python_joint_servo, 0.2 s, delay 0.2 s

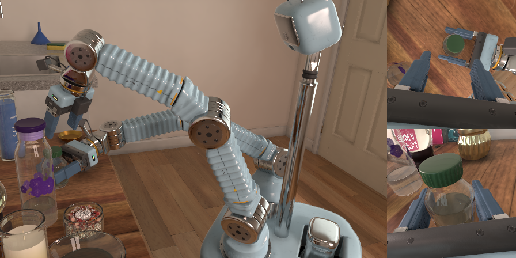R joints -53 66 -16 48 86 31 89, 544 442 823, 23 96 -18, 97 -23 0, 63. L joints -6 10 -24 51 -3 91 150, 497 439 960, 43 -6 -90, -14 -99 0, 64. Torso joints 255. Camera -99 1082 1303, 34 -87 -37, -92 -38 6
right.servo_j([-0.925, 1.159, -0.272, 0.841, 1.502, 0.549, 1.547])
right.gripper.move(0.063)
left.servo_j([-0.098, 0.169, -0.416, 0.883, -0.046, 1.589, 2.613])
left.gripper.move(0.064)
torso.move(0.255)

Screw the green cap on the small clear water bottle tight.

right.servo_j([-0.922, 1.149, -0.262, 0.854, 1.513, 0.544, 1.515])
right.gripper.move(0.053)
left.servo_j([-0.109, 0.167, -0.413, 0.885, -0.062, 1.591, 2.612])
